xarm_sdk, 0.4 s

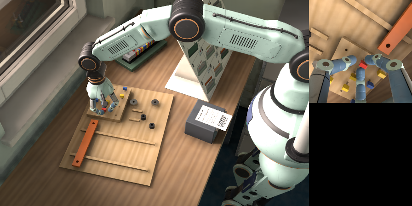R 606 181 55, -10 -1 -99, 98 19 -10, 20, tips 0 -18 146, 16 9 146, -16 9 147. Base. Camera 85 963 1149, 25 -61 -75, -92 -40 1
arm.set_servo_cartesian([605.8, 180.6, 54.5, -174.1, -0.4, 101.1])
arm.set_gripper_position(118)
arm.move_thumb(0.0, -17.6, 146.1)
arm.move_index(15.7, 8.7, 146.1)
arm.move_middle(-15.5, 9.3, 146.5)
base.move(0.0, 0.0, 0.0)

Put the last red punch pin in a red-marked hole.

arm.set_servo_cartesian([605.9, 180.7, 54.8, -174.1, -0.4, 101.1])
arm.set_gripper_position(62)
arm.move_thumb(0.0, -13.6, 146.1)
arm.move_index(11.7, 6.7, 146.1)
arm.move_middle(-11.5, 6.3, 146.5)
